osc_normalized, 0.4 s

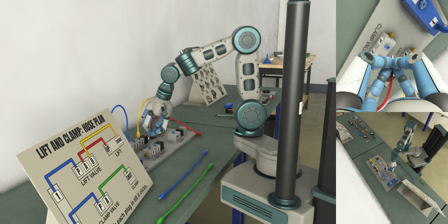R 517 187 112, 34 16 -93, 91 21 37, 4, tips 0 -9 153, 8 0 152, 0 13 155, -13 0 155. Base. Camera -464 916 521, 74 -62 -26, -65 -76 -3

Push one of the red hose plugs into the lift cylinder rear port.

[0.437, -0.417, -0.053, -0.325, -0.410, 0.188, 1.00, 0.000, 0.000, 0.000, 0.000, 0.000, 0.000, 0.000, 0.000, 0.000, 0.000, 0.000, 0.000, 0.000, 0.000, 0.000]
